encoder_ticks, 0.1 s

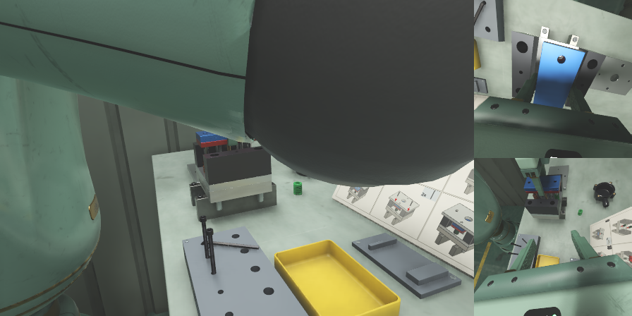R joints 76 35 -52 84 -107 112 82, 511 -116 247, -23 67 -70, 95 32 0, 70. L joints 92 35 -85 116 123 -114 -60, 418 117 161, 0 0 -100, -1 100 0, 56. Torso joints 304. Base. Camera 265 -479 287, 26 92 -27, 95 -29 -7
2917,2451,1460,3007,833,3327,2983,70,3099,2445,1076,3373,3452,750,1361,56,304,0,0,2048

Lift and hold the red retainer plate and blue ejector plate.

2916,2452,1460,3008,833,3327,2983,70,3108,2445,1076,3374,3464,747,1364,46,304,0,0,2048
